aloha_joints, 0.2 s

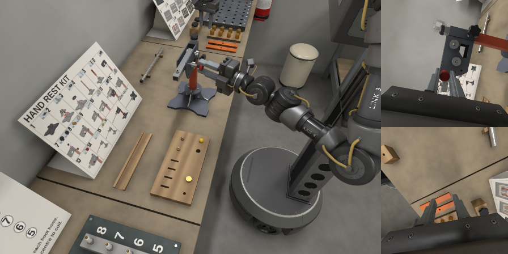R joints 89 23 -127 69 -54 11 -119, 602 -286 164, 0 0 -100, 98 -19 0, 40. L joints -15 27 -27 124 19 -13 -78, 472 206 280, 96 -27 -1, 0 0 -100, 23. Torso joints 939. Base. Camera 295 856 771, 20 -61 -77, -95 -33 1
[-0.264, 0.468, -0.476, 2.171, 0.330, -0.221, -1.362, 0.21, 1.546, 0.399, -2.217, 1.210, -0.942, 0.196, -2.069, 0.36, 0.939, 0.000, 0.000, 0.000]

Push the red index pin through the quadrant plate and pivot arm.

[-0.257, 0.467, -0.476, 2.168, 0.327, -0.226, -1.360, 0.15, 1.546, 0.399, -2.217, 1.210, -0.942, 0.196, -2.069, 0.36, 0.939, 0.000, 0.000, 0.000]
